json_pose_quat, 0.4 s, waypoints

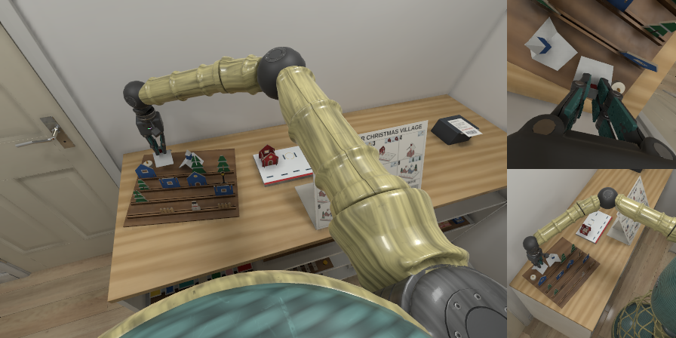R 893 36 100, 0 0 -100, 10 100 0, 15. Base. Head -24 49. Camera 122 -32 741, 61 -26 -75, -40 -92 0
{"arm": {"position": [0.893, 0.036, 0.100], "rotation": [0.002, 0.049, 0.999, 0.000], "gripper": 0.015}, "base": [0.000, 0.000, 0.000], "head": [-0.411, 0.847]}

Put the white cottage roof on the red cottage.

{"arm": {"position": [0.880, 0.004, 0.134], "rotation": [-0.002, 0.183, 0.983, 0.001], "gripper": 0.009}}
